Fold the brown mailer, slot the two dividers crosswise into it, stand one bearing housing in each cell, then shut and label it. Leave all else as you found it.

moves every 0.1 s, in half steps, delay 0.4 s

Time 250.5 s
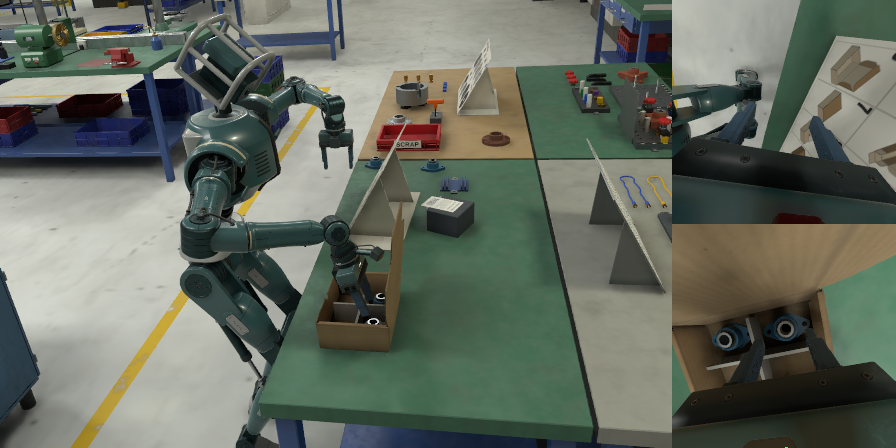C527 R499723574530595493478500402062e409660562 L486708758500600500599500486076e451657825

R491494509
hold
hold
hold
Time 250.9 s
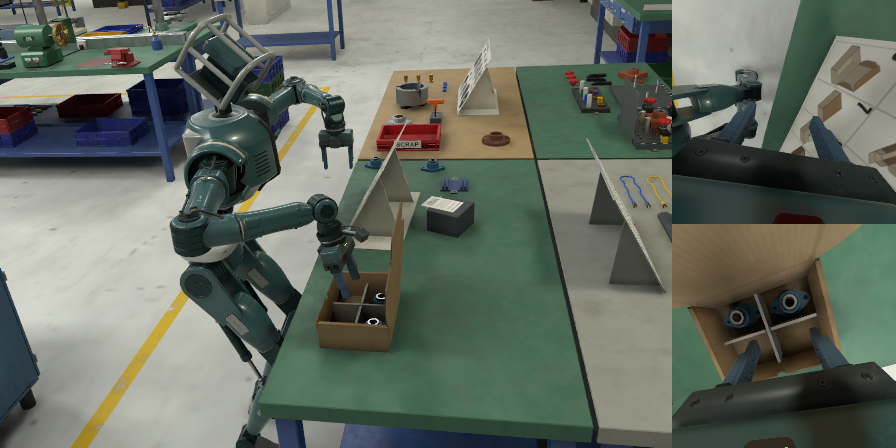C527 R489713582524597492469500405070e405659562 L486708758500600500599500486076e451657825

hold
hold
R502502501
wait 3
R491496534505516503504
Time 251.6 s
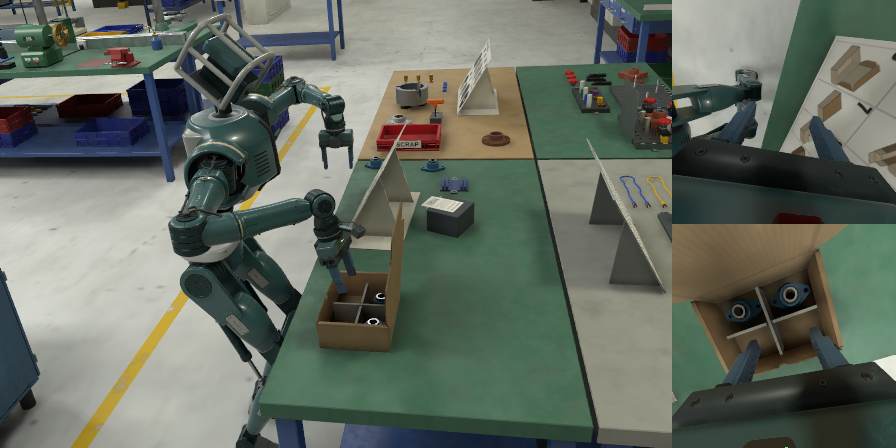C527 R487713583523597492468499405070e405659562 L486708758500600500599500486076e451657825

R479492566509532505500
R476490576507536504500
R478492573509536505500
R479492571509536505500
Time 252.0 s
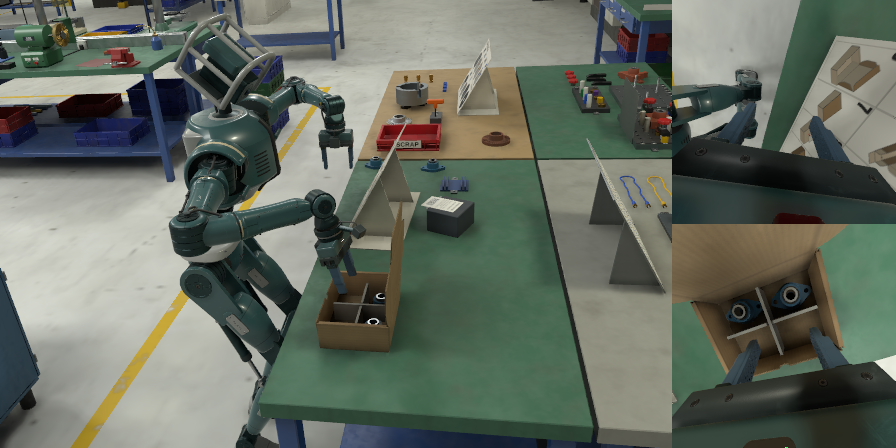C527 R487713584522597492466500406070e405659562 L486708758500600500599500486076e451657825

R478490573509536505500
R477490572510534503500e539492503 Le498500499
R477492572511536504504e543492505
R477492572511536506500e548494508 Le498500499
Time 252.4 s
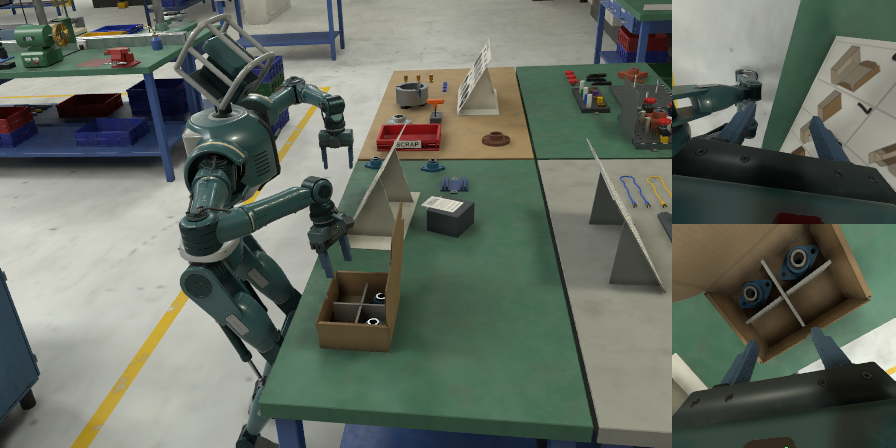C527 R482711601517598493442504419074e411659562 L486708758500600500599500486076e451657825

R478494573509536505497e555494512
R486494572507536504500
R493498571504534505500
R494502574504534505500
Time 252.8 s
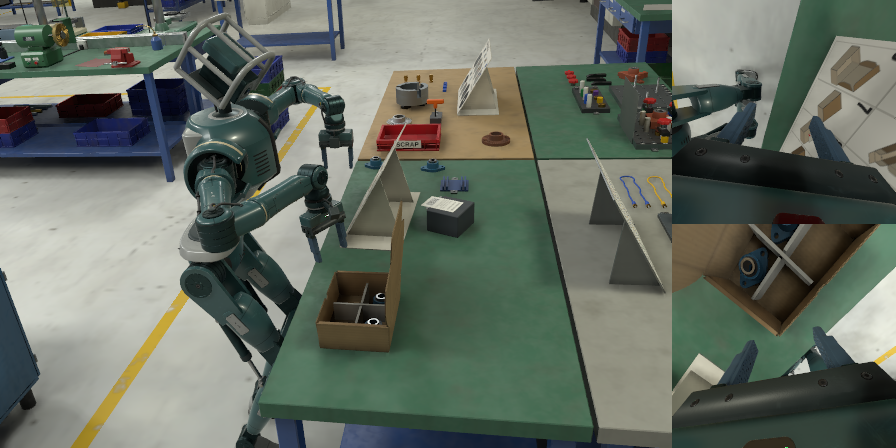C527 R477709616512599496422507438078e420658562 L486708758500600500599500486076e451657825

R493502576504534505500
R493498576503534504500
R494498574503534504500e577490547
R496500573504534502500
